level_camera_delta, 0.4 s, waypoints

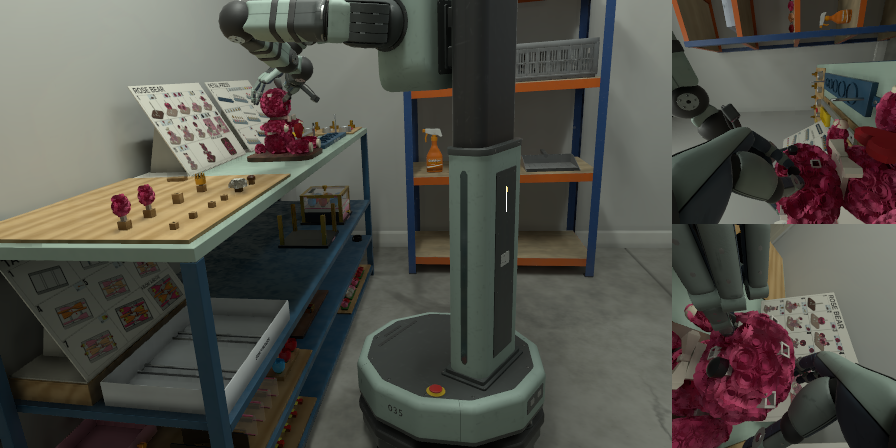R -231 58 1735, -12 98 17, -83 0 -56, 81, tips 12 -11 103, 18 89 104, 4 89 105, -11 90 102. L -164 47 1655, -59 63 50, -28 42 -86, 4, tips 13 -27 105, 13 -51 106, 5 -37 56, -8 -35 50. Base. Camera 1026, -2 28 96, 100 7 0

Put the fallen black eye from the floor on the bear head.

R500500500500500500499t500501501i500499500m500500500r500500500 L499500501500500500502t500501500i500499500m500500499r500500501 B500500500
